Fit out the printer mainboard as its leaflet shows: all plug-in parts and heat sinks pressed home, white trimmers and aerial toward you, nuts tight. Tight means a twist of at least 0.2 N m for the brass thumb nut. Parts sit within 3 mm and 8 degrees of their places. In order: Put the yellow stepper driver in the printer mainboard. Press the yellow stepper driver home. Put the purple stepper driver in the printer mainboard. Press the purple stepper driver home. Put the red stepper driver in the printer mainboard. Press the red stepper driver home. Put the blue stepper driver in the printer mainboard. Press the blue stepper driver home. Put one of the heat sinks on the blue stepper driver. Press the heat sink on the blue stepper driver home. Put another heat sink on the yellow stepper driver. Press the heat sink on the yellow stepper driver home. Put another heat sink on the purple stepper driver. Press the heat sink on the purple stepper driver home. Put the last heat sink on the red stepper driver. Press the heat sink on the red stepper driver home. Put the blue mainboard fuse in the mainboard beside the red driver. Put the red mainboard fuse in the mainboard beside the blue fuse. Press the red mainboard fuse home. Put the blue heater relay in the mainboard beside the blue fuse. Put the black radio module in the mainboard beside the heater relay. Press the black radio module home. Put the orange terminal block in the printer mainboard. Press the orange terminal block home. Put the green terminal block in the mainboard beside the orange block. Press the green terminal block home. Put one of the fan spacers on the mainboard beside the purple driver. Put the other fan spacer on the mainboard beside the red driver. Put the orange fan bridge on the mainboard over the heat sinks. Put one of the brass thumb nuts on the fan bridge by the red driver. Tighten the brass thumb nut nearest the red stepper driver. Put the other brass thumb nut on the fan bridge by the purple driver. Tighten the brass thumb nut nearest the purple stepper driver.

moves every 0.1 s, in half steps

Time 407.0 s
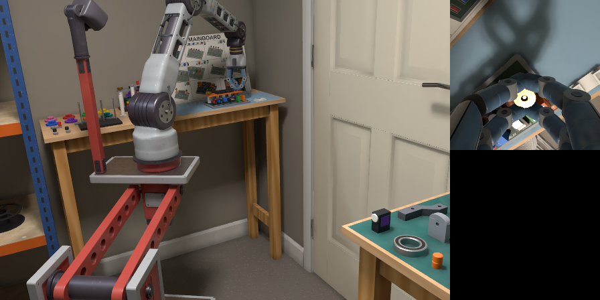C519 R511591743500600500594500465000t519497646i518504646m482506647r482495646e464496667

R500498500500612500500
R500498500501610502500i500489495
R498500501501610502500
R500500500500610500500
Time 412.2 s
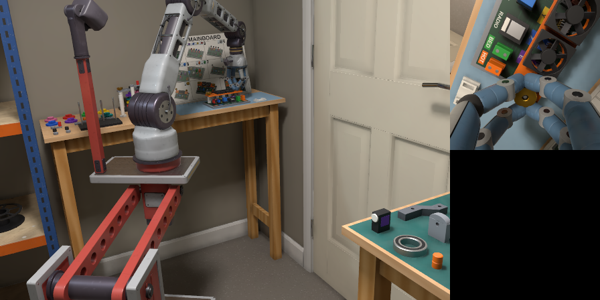C519 R510591743500600500424500565000t518494647i518506646m482506647r482495646e464496668

R500500500500610500500
R500500500500610500500
R500500500500612500500
R500500500500612500500
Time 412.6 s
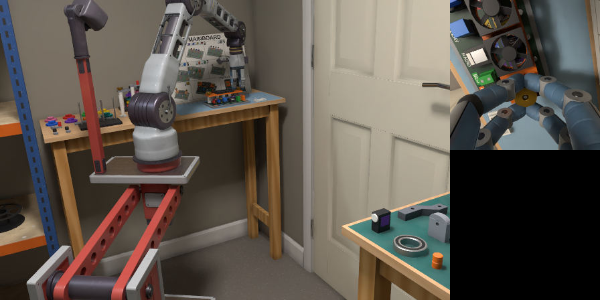C519 R510591743500600500497500600000t518494647i518506646m482506647r482495647e464496667

R500500500501610502500
R500500500501610502500
R500500500500610500500
R500500500500610500500
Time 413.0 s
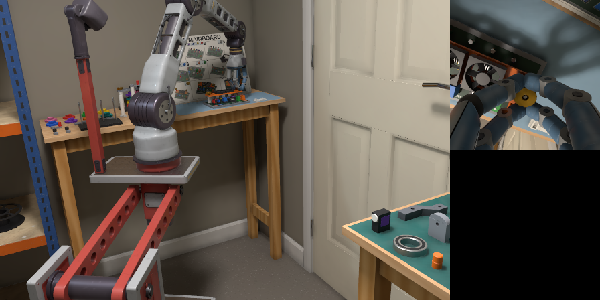C519 R510591743500600500571500570000t518494647i518506646m482506647r482495647e464496667

R500500500500610500500
R500500500500610500500
R500500500500610500500
R500500500501610502500
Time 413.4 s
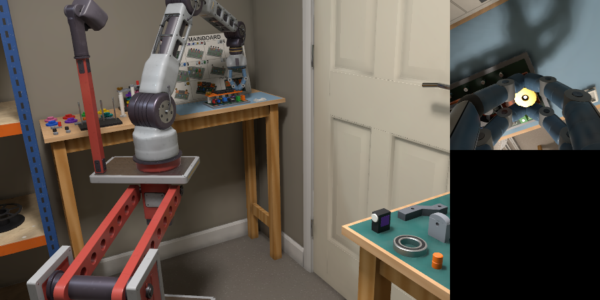C519 R510591743500600500600500495000t518494647i518506646m482506647r482495647e464496668

R500500500501610502500
R500500500500612500500
R500500500500612500500
R500500500500610500500
